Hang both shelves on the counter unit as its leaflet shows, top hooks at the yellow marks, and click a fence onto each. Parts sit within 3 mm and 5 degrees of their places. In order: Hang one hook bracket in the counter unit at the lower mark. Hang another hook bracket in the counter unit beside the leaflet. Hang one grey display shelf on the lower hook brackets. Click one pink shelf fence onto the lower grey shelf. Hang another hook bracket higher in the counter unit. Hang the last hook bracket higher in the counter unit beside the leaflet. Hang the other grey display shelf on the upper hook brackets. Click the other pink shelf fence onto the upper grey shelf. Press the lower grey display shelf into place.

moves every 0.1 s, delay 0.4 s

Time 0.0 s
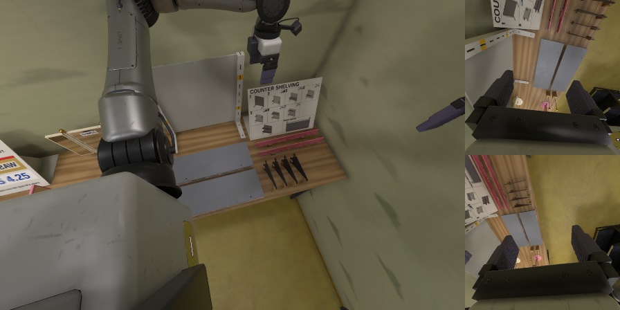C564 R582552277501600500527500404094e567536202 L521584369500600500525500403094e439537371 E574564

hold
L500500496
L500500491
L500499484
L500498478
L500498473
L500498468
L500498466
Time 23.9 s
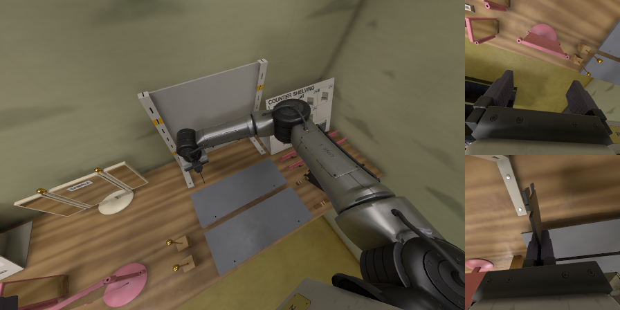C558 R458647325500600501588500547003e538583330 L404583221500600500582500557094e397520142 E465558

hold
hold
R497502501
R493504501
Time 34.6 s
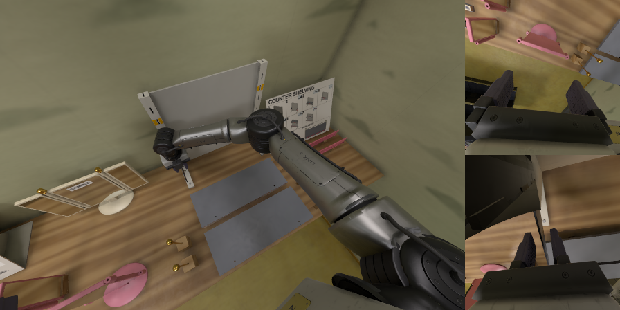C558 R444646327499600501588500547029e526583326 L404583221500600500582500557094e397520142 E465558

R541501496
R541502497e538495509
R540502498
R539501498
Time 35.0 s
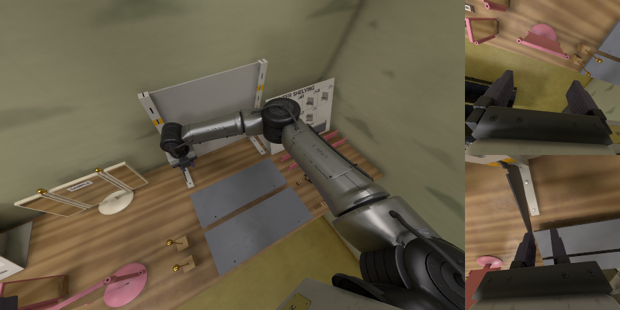C557 R457640325500600501588500547029e540580331 L404583221500600500582500557094e397520142 E465558

R540501497
R541501498
R541501499
R540501499
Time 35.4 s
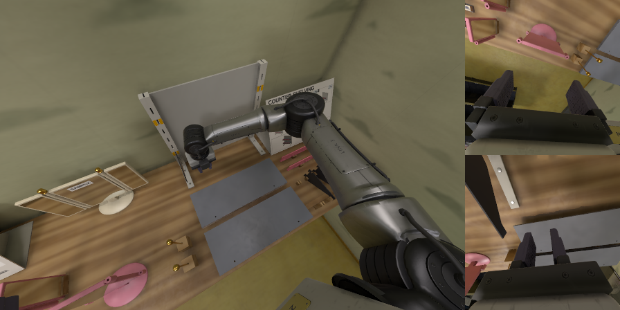C558 R475641324499600501588500547029e557578335 L404583222500600500582500557094e397520142 E465558

R539502498
R540502498
R541501497
R541500497
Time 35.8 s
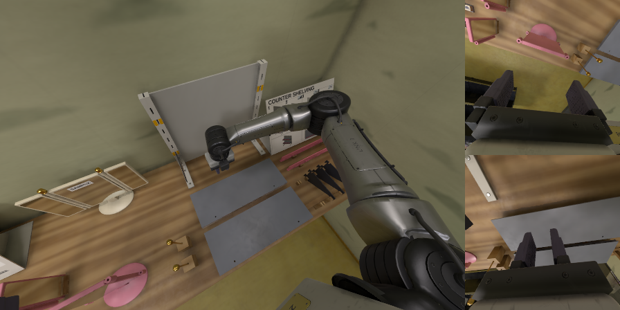C558 R492642323499600501588500547029e574578335 L404583221500600500582500557094e397520142 E465558

R540500497500500500500
R540501497
R541502497
R541503497
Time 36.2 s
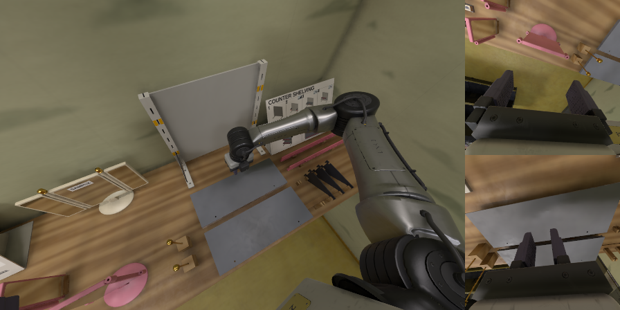C558 R510642322500600501588500547029e592577332 L404583221500600500582500557094e397521142 E465558

R540504496
R539504494
R539504492
R539504493
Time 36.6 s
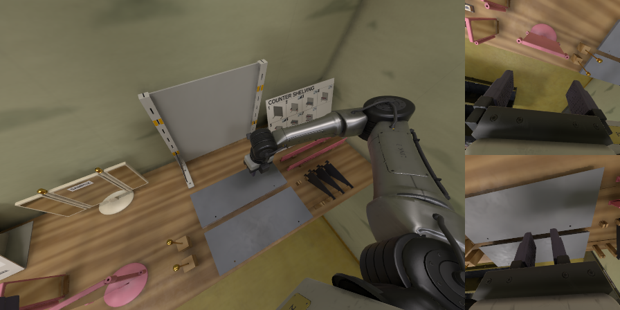C557 R528643321499600501588500547029e610576325 L404583221500600500582500557094e397521142 E465558

R540504494
R540503494
R539503494
R539503493
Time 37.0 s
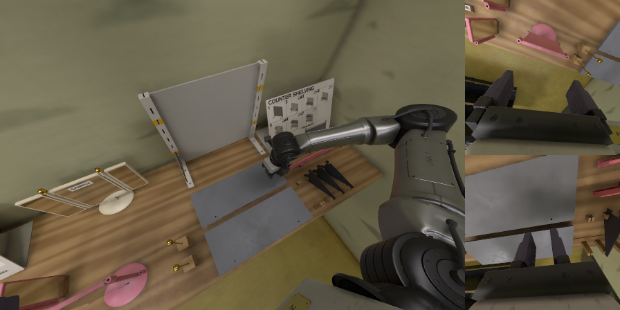C557 R547644319499600501588500547029e626574315 L404583221500600500582500557094e397521142 E465558

R540503493e529494462
R540504494
R540505494e524494461 Le500501500
R540504495
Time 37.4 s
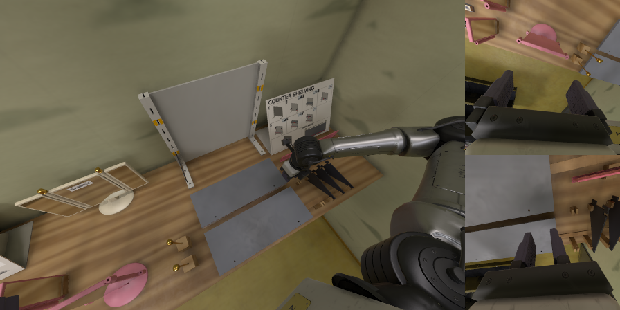C558 R562646316499600501588500547029e640571301 L404583221500600500582500557094e397521142 E465558

R539504495
R540504494
R539505493e513492464
R534510495
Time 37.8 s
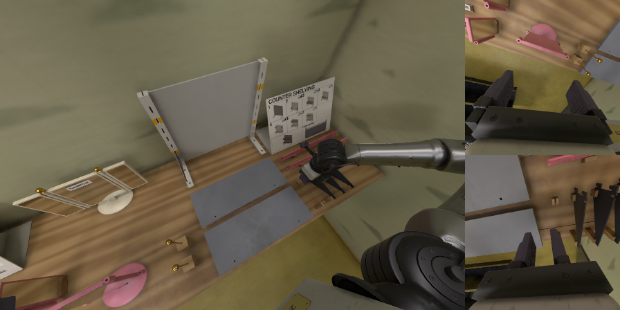C559 R580648310499600501590500543029e650568277 L402584224500600500584500554094e391522144 E465558

R527516497
R518524498
R511530499
R505533499e495508517
